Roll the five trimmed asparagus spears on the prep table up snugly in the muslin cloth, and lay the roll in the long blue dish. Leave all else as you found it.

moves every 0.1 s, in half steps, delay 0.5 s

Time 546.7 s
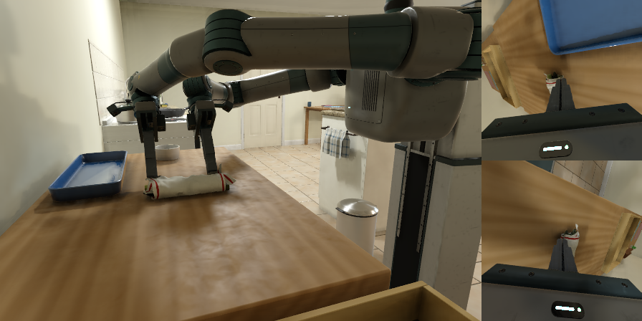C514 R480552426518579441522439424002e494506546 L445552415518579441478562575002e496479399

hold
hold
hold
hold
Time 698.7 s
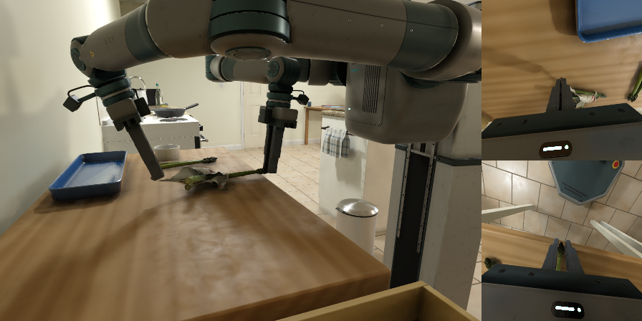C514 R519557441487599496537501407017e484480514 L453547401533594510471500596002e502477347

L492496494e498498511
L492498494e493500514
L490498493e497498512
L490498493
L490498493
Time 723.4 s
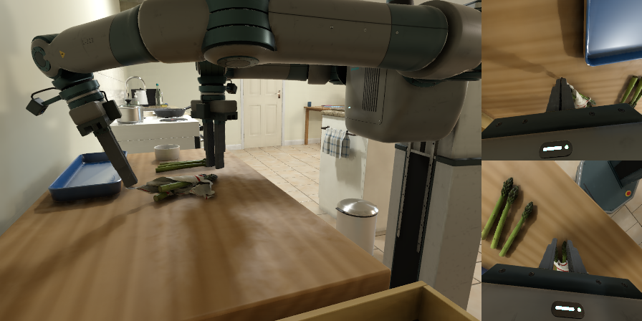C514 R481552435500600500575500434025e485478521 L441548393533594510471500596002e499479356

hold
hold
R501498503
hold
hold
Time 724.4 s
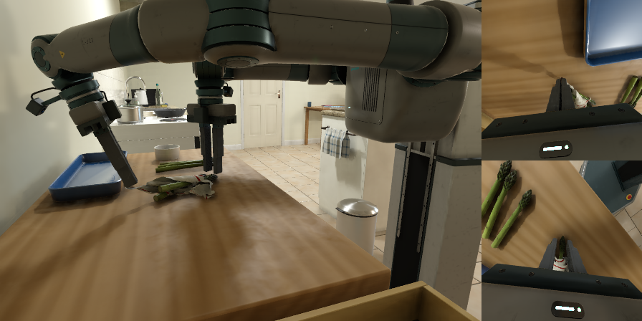C514 R480553432499600500579500438025e484480516 L441548393533594510471500596002e499479356

hold
hold
hold
hold
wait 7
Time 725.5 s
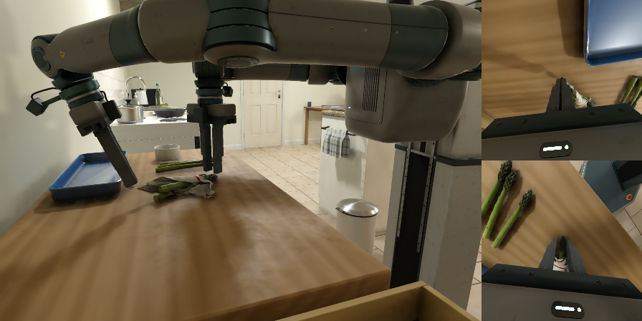C514 R480553432499600500579500438025e484480516 L441548393533594510471500596002e499479356

hold
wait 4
R502500501
R503506502
R506514502
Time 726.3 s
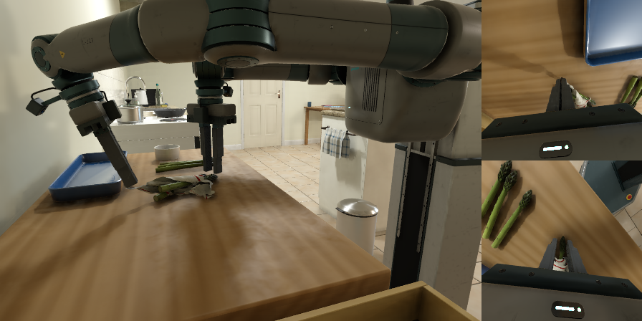C514 R480553432499600500579500438025e484480516 L441548393533594510471500596002e499479356

R507520500
R506520499
R505518496
R503516495
R502514494
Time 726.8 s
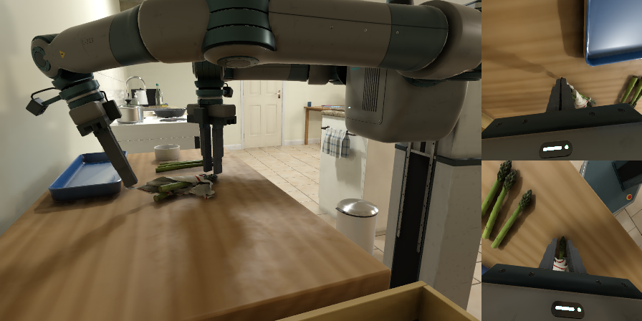C514 R480554432499600500579500438025e484480516 L441548393533594510471500596002e499479356

R500514493
R498514489
R494514487498498496500
R494514487
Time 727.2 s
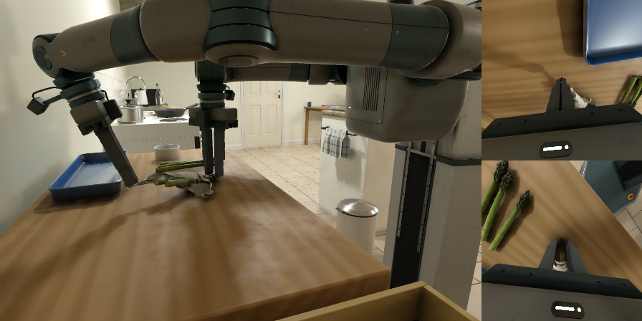C514 R481556432499600500578501438026e484481516 L442548393533594510471500596002e499479356

hold
hold
hold
R500514493
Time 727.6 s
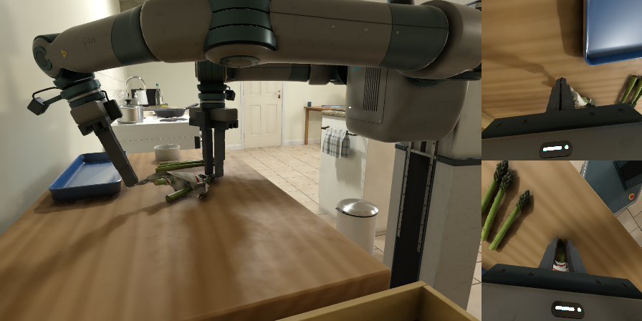C514 R481556432498600501578502438026e484481515 L442548393533594510471500596002e499479357

hold
hold
hold
hold
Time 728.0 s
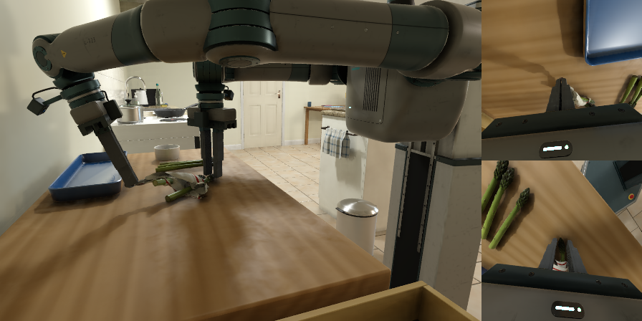C514 R480556431499600501578502438026e484481514 L442548393533594510471500596002e499479357

hold
R500514493497498498496
hold
R502514494497498498496
hold
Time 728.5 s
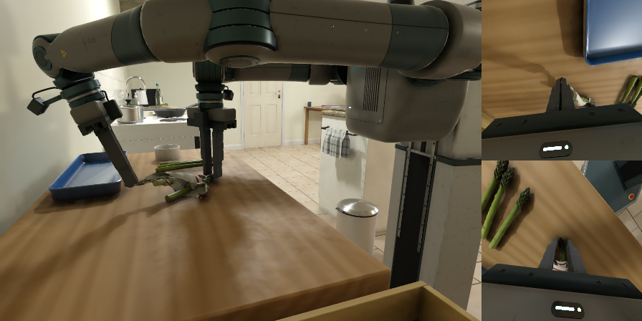C514 R480556431499600501578502438026e484481514 L442548393533594510471500596002e499479357

R502514494498498496496
hold
R502514494498500496496
hold
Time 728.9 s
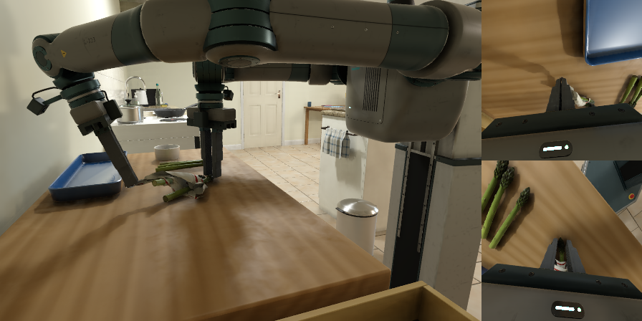C514 R480556431499600501578502438021e484481514 L442548393533594510471500596002e499479357

hold
R502514494497498498500
hold
hold
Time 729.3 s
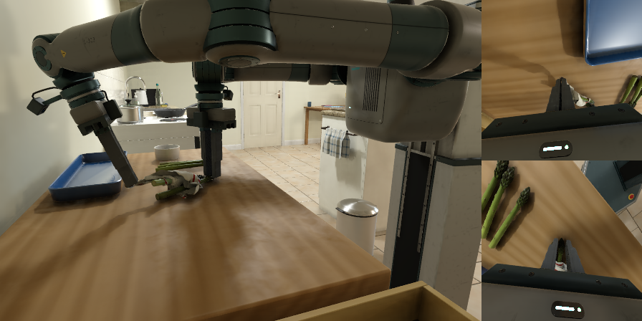C514 R480556431499600501578502438020e484481514 L442548393533594510471500596002e499479357

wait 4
R505514496e500506500
R507514500
R509514504
R513514509
R500498500500500500500
hold
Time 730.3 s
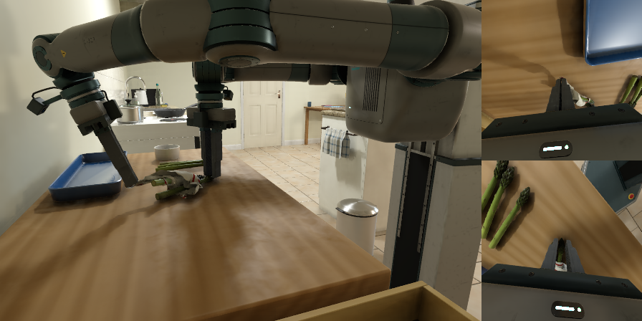C514 R480556431499600501578502438020e484481514 L442548393533594510471500596002e499479357

hold
hold
R501500498500500500500
hold
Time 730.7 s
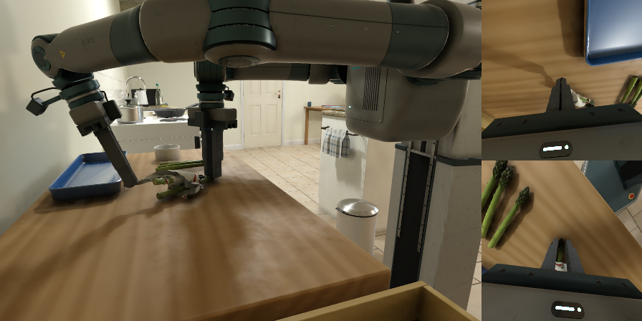C514 R480556431498600500579501439020e484480515 L442548393533594510471500596002e499478356

hold
hold
hold
R502500501
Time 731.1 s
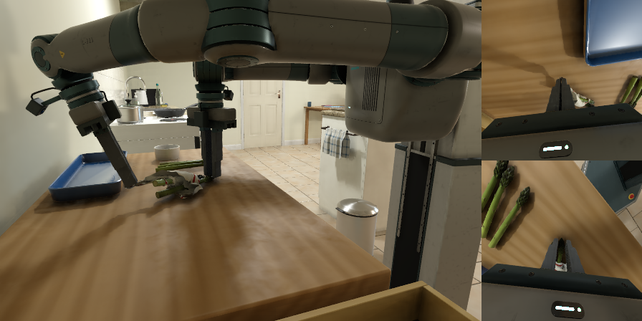C514 R480556431498600501579502438020e484480515 L441548393533594510471500596002e499478356

hold
hold
hold
hold
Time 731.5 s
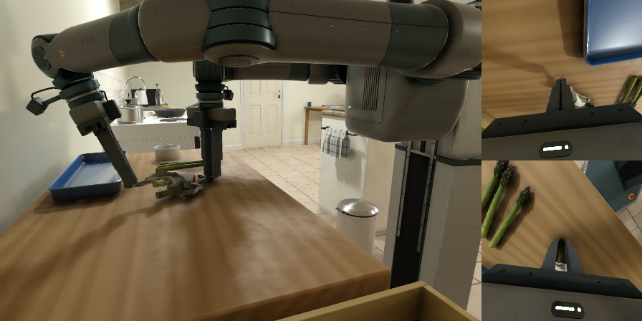C514 R480556431499600501579502438020e484480515 L441548393533594510471500596002e499478356

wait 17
R502500501500500500515
R502500501500500500505
R502500501500500500496
R503502499500500500497
R502500501
R505500503
R507502504
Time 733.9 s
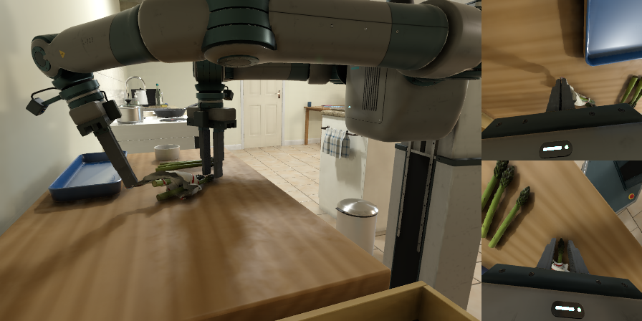C514 R480556431498600501579502438035e484480515 L441548393533594510471500596002e499478356

R507504504
R505506503
R503508502
R501510503
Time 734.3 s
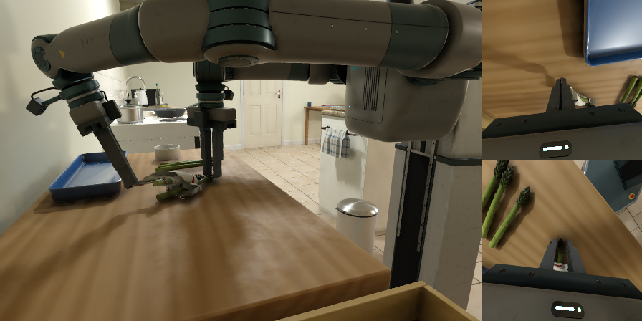C514 R480556431498600501579502438024e484480515 L441548393533594510471500596002e499478356

R501498503
hold
hold
hold
